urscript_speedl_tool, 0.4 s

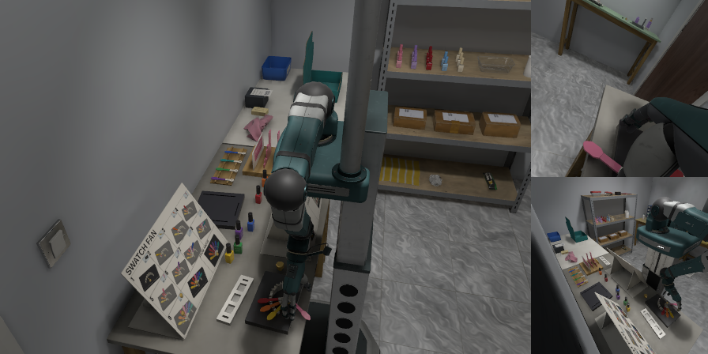R 77 1132 855, 21 98 -8, -54 5 -84, 96, tips 15 -12 123, 21 105 124, 4 106 125. Base. Camera 1193, -2 60 80, 100 3 0

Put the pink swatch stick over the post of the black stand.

speedl(in_tool([0.025, 0.012, -0.003, 0.53, -0.72, -0.99]), a=5)
rq_move(0)
set_thumb([0.000, 0.000, 0.000])
set_index([0.000, 0.000, 0.000])
set_middle([0.000, 0.000, 0.000])
set_base([0.000, 0.000, 0.000])
